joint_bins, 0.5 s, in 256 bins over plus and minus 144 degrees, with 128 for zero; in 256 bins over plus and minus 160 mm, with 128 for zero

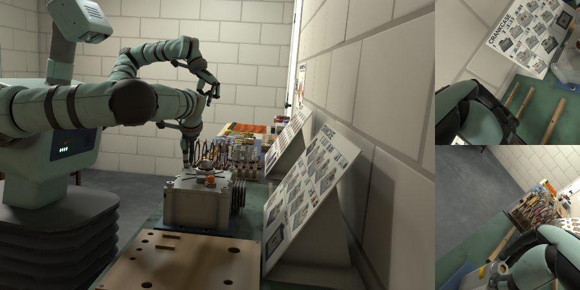R joints 109 24 -79 95 122 -56 2, 365 170 979, 0 0 -100, -22 97 0, 21, tips 13 23 105, 18 57 105, 4 56 105. L joints 74 135 -41 128 142 -70 34, 362 361 1141, 0 0 -100, -98 20 0, 0, tips 18 -37 67, 14 -40 105, 5 -37 62. Torso joints 200. Camera 741 -872 1241, -26 95 -18, 96 28 6

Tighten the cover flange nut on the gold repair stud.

144 129 113 138 100 139 186 0 129 143 123 127 116 125 128 121 127 128 128 128 128 128 128 128 0 128 128 128 128 128 128 128 128 128 129
